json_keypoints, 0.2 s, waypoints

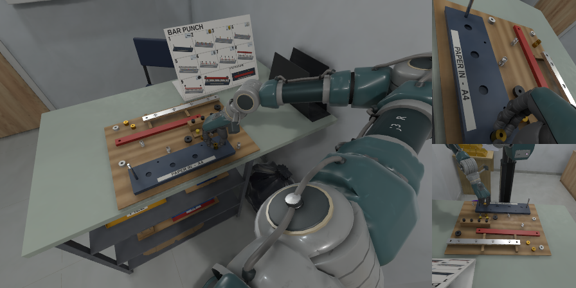R 388 -381 849, -9 -3 -100, 90 42 -9, 9, tips 14 36 124, 24 60 125, 6 59 124, -10 43 56, -22 42 51. Base. Camera 103 -63 1348, 43 -48 -76, -75 -67 0
{"arm": {"points": [398.2, -377.9, 968.5, 374.8, -387.1, 850.3, 400.7, -375.2, 847.7], "thumb": [14.5, 35.8, 123.7], "index": [24.0, 59.5, 125.1], "middle": [6.0, 59.4, 124.5], "ring": [-9.7, 42.9, 55.7], "little": [-22.1, 42.0, 50.5]}, "base": [0.0, 0.0, 0.000]}

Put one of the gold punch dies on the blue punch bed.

{"arm": {"points": [398.2, -378.3, 962.7, 378.7, -385.7, 844.1, 396.8, -377.3, 842.3], "thumb": [15.6, 46.2, 120.5], "index": [22.5, 52.7, 123.0], "middle": [6.0, 55.2, 122.6], "ring": [-9.8, 43.1, 55.6], "little": [-21.5, 41.1, 51.3]}, "base": [0.1, 0.0, 0.000]}
